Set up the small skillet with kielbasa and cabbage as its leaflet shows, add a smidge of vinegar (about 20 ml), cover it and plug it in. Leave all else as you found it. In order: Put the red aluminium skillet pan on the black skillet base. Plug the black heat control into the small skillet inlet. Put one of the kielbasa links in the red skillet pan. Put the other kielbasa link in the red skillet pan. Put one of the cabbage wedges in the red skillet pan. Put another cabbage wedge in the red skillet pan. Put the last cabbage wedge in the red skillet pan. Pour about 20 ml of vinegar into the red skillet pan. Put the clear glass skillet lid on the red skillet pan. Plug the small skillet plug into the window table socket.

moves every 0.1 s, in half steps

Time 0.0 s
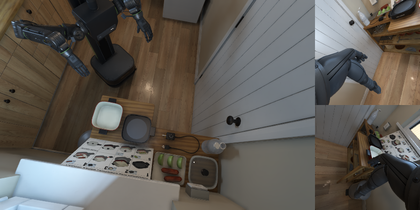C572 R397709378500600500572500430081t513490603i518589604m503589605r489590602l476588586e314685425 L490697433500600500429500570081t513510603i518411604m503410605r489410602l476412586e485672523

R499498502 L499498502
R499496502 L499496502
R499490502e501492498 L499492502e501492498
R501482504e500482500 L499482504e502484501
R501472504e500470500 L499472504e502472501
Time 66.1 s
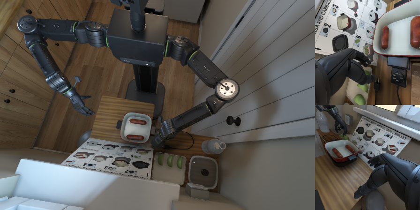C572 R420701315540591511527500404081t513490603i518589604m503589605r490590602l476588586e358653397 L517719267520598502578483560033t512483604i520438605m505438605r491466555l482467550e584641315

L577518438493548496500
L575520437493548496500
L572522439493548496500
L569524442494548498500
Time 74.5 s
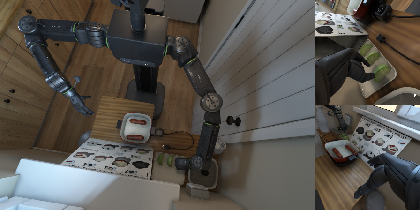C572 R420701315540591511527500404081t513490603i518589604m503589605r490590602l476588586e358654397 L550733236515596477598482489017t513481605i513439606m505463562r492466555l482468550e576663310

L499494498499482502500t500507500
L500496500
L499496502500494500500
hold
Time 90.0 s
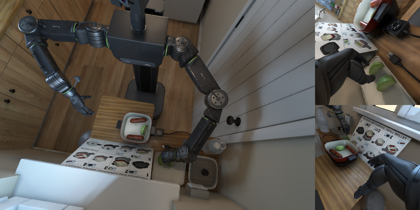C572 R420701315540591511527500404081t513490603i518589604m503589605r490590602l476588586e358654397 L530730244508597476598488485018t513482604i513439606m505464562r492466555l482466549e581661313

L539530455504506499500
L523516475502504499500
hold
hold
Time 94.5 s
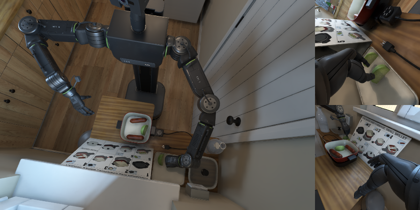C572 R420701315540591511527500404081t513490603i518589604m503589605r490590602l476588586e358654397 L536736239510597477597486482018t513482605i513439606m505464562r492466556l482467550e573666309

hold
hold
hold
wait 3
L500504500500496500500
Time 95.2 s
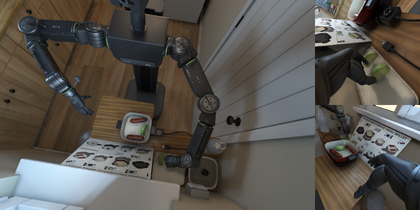C572 R420701315540591511527500404081t513490603i518589604m503589605r490590602l476588586e358654397 L536736239510597477597486482027t512488605i512433606m505464562r492466556l482467550e573666309

L501510498500490500500
L503526497499488502500
L505542497499488502500
L506548500
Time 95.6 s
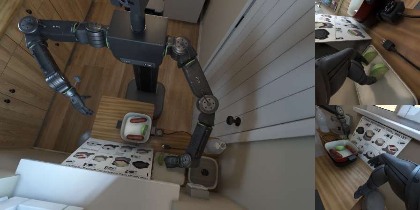C572 R420701315540591511527500404081t513490603i518589604m503589605r490590602l476588586e358654397 L536739238511597478598486487027t512488605i512433606m505464562r492466556l482467550e572668309

L506540502
L504524501
L501510502
hold
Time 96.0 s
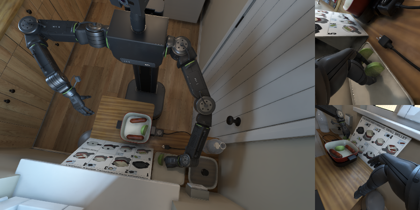C572 R420701315540591511527500404081t513490603i518589604m503589605r490590602l476588586e358654397 L537745238511597478599487489027t512488605i512433606m505464562r492466556l482467550e570672309

L501500502
hold
hold
Lt500494500i500504500
Lt500493500i500506500
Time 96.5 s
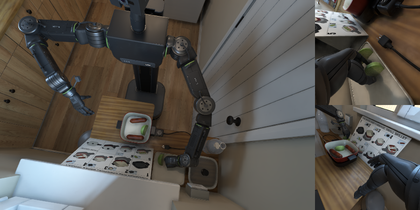C572 R420701315540591511527500404081t513490603i518589604m503589605r490590602l476588586e358654397 L537745238511597478598487489026t513487605i512434606m505464562r492466556l482467550e570672309

Li500506500
Lt500495500i500507500
Lt500495500i500507500
Lt500498500i500502500
Lt500496499i501506499l500500499
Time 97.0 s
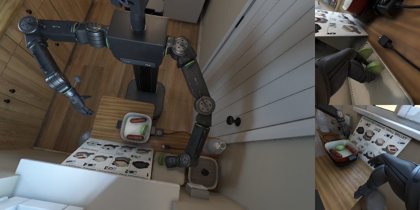C572 R420701315540591511527500404081t513490603i518589604m503589605r490590602l476588586e358654397 L537745238511597478598487489016t512481605i512440606m505464562r492466556l482467550e570672309

Lt501491497i502510497m500500498r500500497l500500498
Li502511497m500500497
Lt501489497i501511497l501500498
Lt501489498i501510498m500500497r500500498l501500498
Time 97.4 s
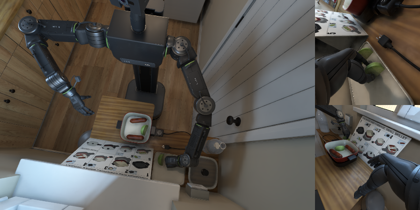C572 R420702315540591511527500404081t513490603i518589604m503589605r490590602l476588586e358654397 L537745238511597478598487489014t513480604i513442605m505464560r492466553l482467548e570672309

Lm500500497r500500498
Lr500500498l500500498
Lm500500497r500500498l500500498
hold
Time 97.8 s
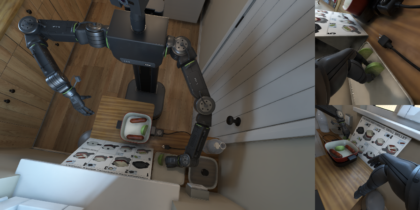C572 R420701315540591511527500404081t513490603i518589604m503589605r490590602l476588586e358654397 L537745238511597478598487489014t513480604i513442605m505464556r492466550l482467546e570672309

L499496502m500500497r500500498l500499498
L499490502
L498472501
L497450503m500499499r500499499l500499499
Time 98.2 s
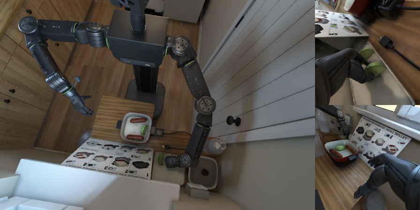C572 R420702315540591511527500404081t513490603i518589604m503589605r490590602l476588586e358654397 L536743238511597478598486489014t513479604i513442606m505464554r492466549l482466544e571671309

L495436505e519460499
L493434504
L495450503
Lm500499500r499499499l500499499
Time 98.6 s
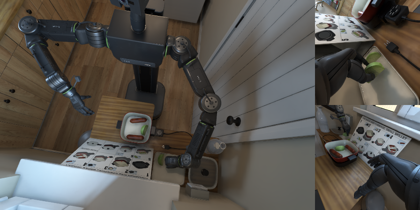C572 R420701315540591511527500404081t513490603i518589604m503589605r490590602l476588586e358654397 L535734238511597477598486489014t513479604i513442606m505463553r492465548l482466543e574665309

L499488502
hold
hold
hold
L491492512
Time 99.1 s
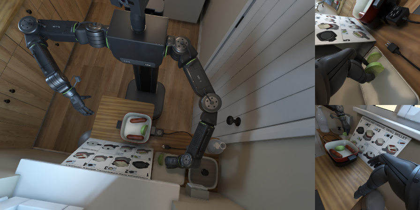C572 R420701315540591511527500404081t513490603i518589604m503589605r490590602l476588586e358654397 L535733238511597478598487489015t513479604i513442606m505462553r491465547l482465543e575664309

L477486525
L455474546
L435464565
L419452580500502500500e528456512
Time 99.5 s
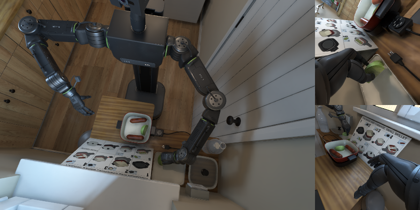C572 R420702315540591511527500404081t513490603i518589604m503589605r490590602l476588586e358654397 L529730243511597478598486489015t513479604i513442606m505462553r491465547l482465543e579661311

L410446588e519450507
L405444592e510450503
L404446594e502454501
L406452597501502502500e493458496
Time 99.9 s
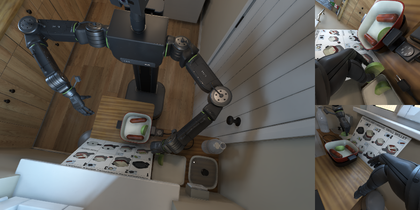C572 R420701315540591511527500404081t513490603i518589604m503589605r490590602l476588586e358654397 L512720259511597477598486489015t513479604i513442606m505462553r491465547l482465543e581653312

L406460597
L406476597502504501500
L405492599
L404508596
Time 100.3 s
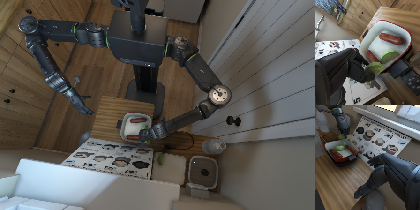C572 R420701315540591511527500404081t513490603i518589604m503589605r490590602l476588586e358655397 L496717275511597477598486487014t513479604i513442606m505462553r491465547l482465543e578647311

L407518591499502502500e439486471
Re501496498 L417530579
L431542564
L454558541502502501500
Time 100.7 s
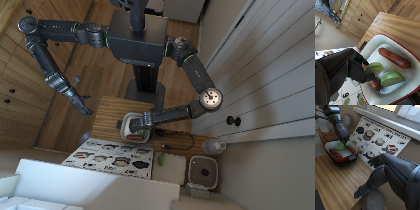C572 R420701315540591511527500404081t513490603i518589604m503589605r490590602l476588586e358655397 L483722287511597477598486486014t513479604i513442605m505462553r491465547l482465543e568645306

L475570524
L491570510
L501560504
L503542503
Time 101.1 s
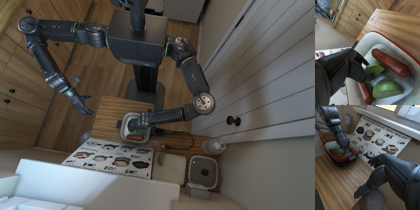C572 R420702315540591511527500404081t513490603i518589604m503589605r490590602l476588586e358654397 L481732288511597478598486486014t513479604i513442605m505462553r491465547l482465543e563652304

L503526505
L501512504
hold
hold
hold
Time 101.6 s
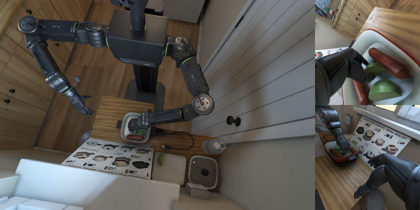C572 R420701315540591511527500404081t513490603i518589604m503589605r490590602l476588586e358654397 L481735289510597478598486486015t513479604i513443605m505462553r491465547l482465543e563654303

Lt501495499i501505499
L502498501t500501500i500501500
L502486501i500499500
L504468501t500501500i500498500
L507442498t500502500i500497500
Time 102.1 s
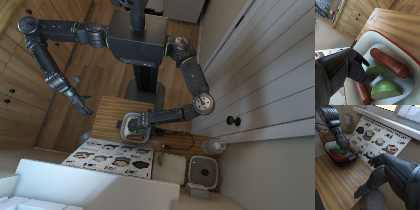C572 R420702315540591511527500404081t513490603i518589604m503589605r490590602l476588586e358654397 L481733289511597478598486486017t513481605i513441605m505462553r491465547l482465543e563653304

L515422492i500497500m500501502r500500501l500500501
L531418475m500501505r500500503l500502502
L552424460m500502506r500501503l501502505
L577442438m500501506r500501505l500501503
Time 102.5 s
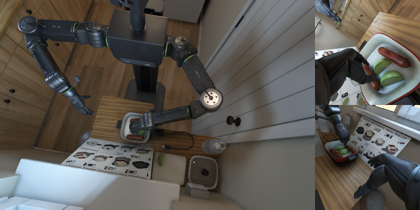C572 R419702315540591511527500404081t513490603i518589604m503589605r490590602l476588586e358654397 L486720284511597477598486486019t513483605i513439606m505464558r491465550l482467546e569646306

L593460424499500502500m500500504r500500503e564496532
L599478415m500499503r500500503l501501502e556508530
L600492413m500500502l501501503e545518525
L597504408m500500501r500500502e531528517
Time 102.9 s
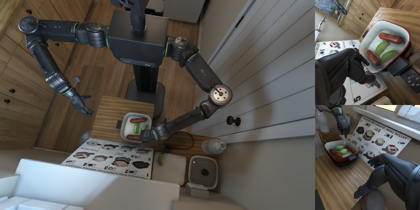C572 R420702315540591511527500404081t513490603i518589604m503589605r490590602l476588586e358655397 L502717270509597478598487486019t513483605i513438606m505464562r491466554l482467549e579647311

L596518404500502500500e518536509
L589534402r500500501l500500501e501542498
L578548401r500501501e482548489
L557560403e459554476
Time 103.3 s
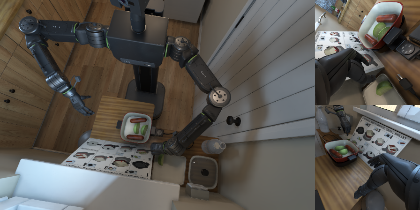C572 R420702315540591511527500404081t513490603i518589604m503589605r490590602l476588586e358655397 L514721256509597478598488485019t513483605i513438606m505464562r491466555l482467550e580653312

L537564408498500501500e442558470
L520560427
L510548447
L505530472498500499500
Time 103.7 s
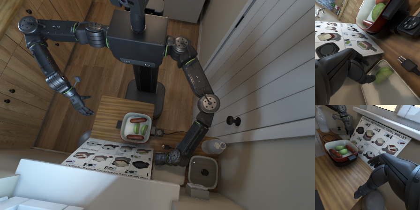C572 R420702315540591511527500404081t513490603i518589604m503589605r490590602l476588586e358654397 L519731242508597478598489484019t513483605i513438606m505464562r491466556l482467550e572662308

hold
L501504498
hold
hold
hold
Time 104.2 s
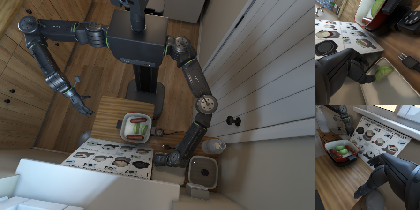C572 R420701315540591511527500404081t513490603i518589604m503589605r490590602l476588586e358654397 L519733241508597478598488485019t513483605i513438606m505464562r491466556l482467550e570663307

L501506502t500505500i500495500
L503516503
L505532503500502500500t500504500
L508546502i500499500
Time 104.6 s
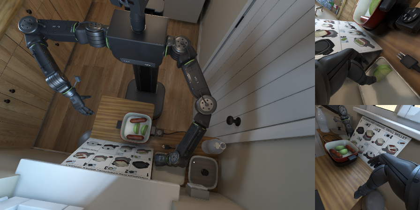C572 R420701315540591511527500404081t513490603i518589604m503589605r490590602l476588586e358654397 L520736241508597478598488484026t512487605i513434606m505464562r491466556l482467550e569665307

L508554502
L506554502
L504542501
L502528501
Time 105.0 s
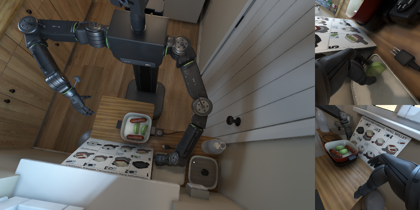C572 R420702315540591511527500404081t513490603i518589604m503589605r490590602l476588586e358654397 L521744240508597478598488484026t512488605i513434606m505464562r491466556l482467550e567670307

L501516502
hold
hold
hold
Lt500494500i500506500
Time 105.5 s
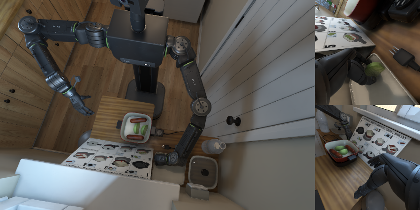C572 R420701315540591511527500404081t513490603i518589604m503589605r490590602l476588586e358654397 L520745241508597478598488484026t512488605i512434605m505464562r491466556l482467550e566672307

hold
hold
Lt500495500i500506500
Lt500496500i500506500
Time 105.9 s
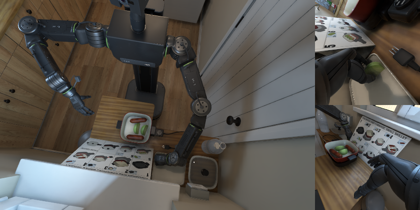C572 R420702315540591511527500404081t513490603i518589604m503589605r490590602l476588586e358654397 L520746241508597478598488484017t512482605i512440606m505464562r491466556l482467550e566672307

Lt500498500i500507500
Lt500496499i501505499
Lt501491498i502509498m500500498r500500498l500500498
Lt501490497i502509497m500500497l501500498
Lt501489498i502511498r500500497
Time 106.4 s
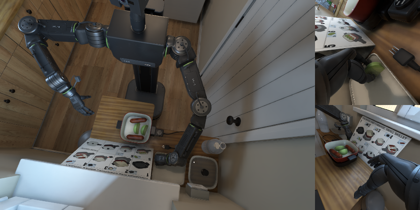C572 R420702315540591511527500404081t513490603i518589604m503589605r490590602l476588586e358654397 L521746240508597478598488484015t513480604i513442605m506464560r491466554l482467548e566672307

Lm500500497l501499498
Li501510498m500500497r500500498
Lr500500498l500500498
L501496502m500500497r500500498l500500498
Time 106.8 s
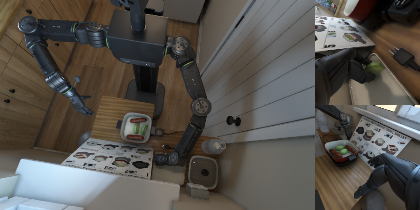C572 R420701315540591511527500404081t513490603i518589604m503589605r490590602l476588586e358654397 L521746240508597478598488484015t513480605i513442606m506463557r491466551l482467546e566672307

L501488504
L501466504m500500498r500500498l500500498e511474497
L497444505
L495432505m500499498r500499498l500499498
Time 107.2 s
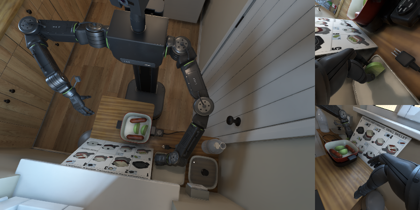C572 R420702315540591511527500404081t513490603i518589604m503589605r490590602l476588586e358655397 L520740241508597477598488484015t513480605i513442606m506463554r491466549l482467544e568669307

L495434505
L497454503
hold
Lr500499499l500499499
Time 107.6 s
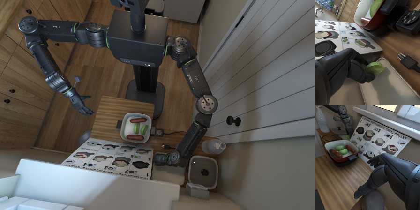C572 R420701315540591511527500404081t513490603i518589604m503589605r490590602l476588586e358655397 L520733241508597477598488484015t513480605i513442606m506462553r492465548l482466543e570664307

hold
hold
L499488512499500502500
L498474524501500504500
L492450544502500507500
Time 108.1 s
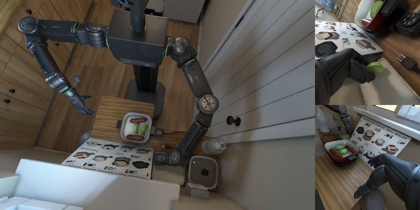C572 R420702315540591511527500404081t513490603i518589604m503589605r490590602l476588586e358655398 L519732242508597478598488484015t513480605i513442606m506462553r492465547l482465542e572663308

L485434562501500511500
L471428577503500513500e555456527
L452432586503500513500
L429446589503498513500
